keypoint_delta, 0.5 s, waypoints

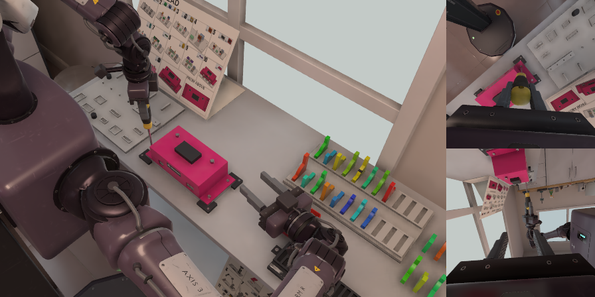R 70 801 553, -62 6 78, -78 -5 -62, 50. L -210 838 820, 0 100 0, -6 0 100, 31. Base. Camera 1038, 0 77 63, 100 0 0

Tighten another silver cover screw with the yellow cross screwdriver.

R500500500 L500505498502500471499501532 B500500500
